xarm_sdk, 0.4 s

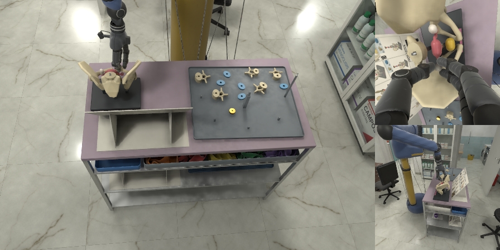R 178 -759 1074, 15 -19 -97, -60 76 -25, 5, tips 0 -16 177, 15 7 178, -15 15 179. Base. Camera 1034 -1203 2159, -34 38 -86, 66 75 6
arm.set_servo_cartesian([177.5, -758.9, 1073.5, -165.8, 0.0, -141.6])
arm.set_gripper_position(29)
arm.move_thumb(0.0, -16.4, 176.6)
arm.move_index(15.2, 7.4, 177.5)
arm.move_middle(-15.2, 15.3, 178.8)
base.move(0.0, 0.0, 0.0)

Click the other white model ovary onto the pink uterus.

arm.set_servo_cartesian([180.2, -760.5, 1072.9, -165.8, 0.0, -141.7])
arm.set_gripper_position(0)
arm.move_thumb(0.0, -12.3, 174.9)
arm.move_index(15.2, 7.4, 177.6)
arm.move_middle(-15.2, 7.5, 176.0)
base.move(0.1, 0.0, 0.0)
